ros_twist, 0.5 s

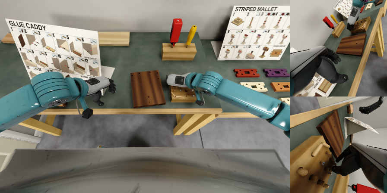R 499 -144 853, 63 -11 -77, 17 99 0, 7, tips 15 31 124, 16 63 125, 7 43 75. L 361 156 928, 1 0 -100, -87 50 -1, 52, tips 15 -14 124, 21 -80 125, 4 -81 125. Base. Head 0 62. Camera 119 0 1384, 47 0 -88, 0 -100 0

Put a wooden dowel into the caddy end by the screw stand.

right_twist: {linear: {x: -0.003, y: 0.001, z: -0.009}, angular: {x: 0.00, y: 0.00, z: 0.00}}
right_gripper: {position: 0.007}
right_thumb: {thumb_x: 0.000, thumb_y: 0.000, thumb_z: 0.000}
right_index: {index_x: 0.000, index_y: 0.000, index_z: 0.000}
right_middle: {middle_x: 0.000, middle_y: 0.000, middle_z: 0.000}
left_twist: {linear: {x: 0.000, y: 0.000, z: 0.000}, angular: {x: 0.00, y: 0.00, z: 0.00}}
left_gripper: {position: 0.052}
left_thumb: {thumb_x: 0.000, thumb_y: 0.000, thumb_z: 0.000}
left_index: {index_x: 0.000, index_y: 0.000, index_z: 0.000}
left_middle: {middle_x: 0.000, middle_y: 0.000, middle_z: 0.000}
cmd_vel: {linear: {x: 0.000, y: 0.000}, angular: {z: 0.000}}
head: {pan: 0.00, tilt: 0.00}
